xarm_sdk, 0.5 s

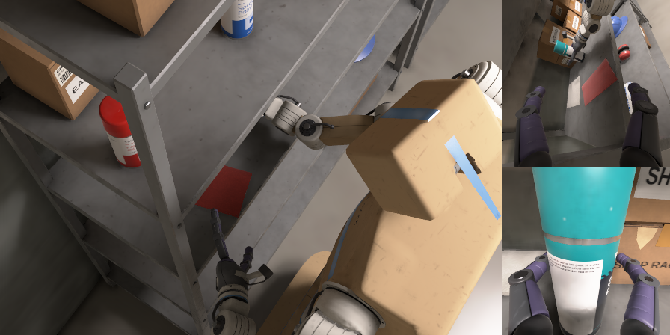R 623 -206 1027, 100 -2 -1, -2 -100 0, 96, tips 0 -57 146, 0 56 147. L 322 130 1091, 55 -76 -34, -56 -4 -83, 126, tips 0 75 146, 0 -74 147. Camera 8 523 2578, 23 -34 -91, -83 -56 0
right.set_servo_cartesian([622.8, -206.1, 1027.5, 173.8, -89.6, 5.2])
right.set_gripper_position(645)
right.move_thumb(0.0, -56.6, 146.3)
right.move_index(0.0, 55.7, 146.5)
left.set_servo_cartesian([322.2, 130.1, 1090.7, -112.2, -26.4, -133.9])
left.set_gripper_position(850)
left.move_thumb(0.0, 74.5, 146.0)
left.move_index(0.0, -74.0, 146.6)

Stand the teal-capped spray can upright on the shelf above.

right.set_servo_cartesian([624.1, -207.5, 1027.3, 170.9, -89.5, 8.2])
right.set_gripper_position(646)
right.move_thumb(0.0, -56.3, 147.0)
right.move_index(0.0, 56.4, 146.6)
left.set_servo_cartesian([322.3, 130.1, 1090.7, -112.1, -26.4, -133.9])
left.move_index(0.0, -74.1, 146.5)
